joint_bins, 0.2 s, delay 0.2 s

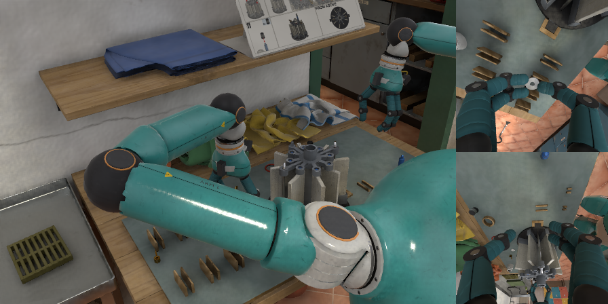R joints 103 94 -52 116 119 -90 -128, 428 -252 193, 0 26 -97, -100 0 0, 53, tips 0 -36 145, 12 35 146, -12 35 146. L joints 132 84 -89 127 -70 84 -86, 408 205 140, 0 0 -100, -91 -42 0, 12, tips 0 17 130, 12 -13 131, -12 -12 131. Torso joints 377. Base. Camera -257 574 753, 74 -41 -53, -51 -86 -6

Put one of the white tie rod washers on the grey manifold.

128 128 128 128 128 128 128 108 128 128 128 128 128 128 128 128 128 137 121 132 120 138 137 156 0 128 128 128 128 128 128 128 128 128 128 128 128 128
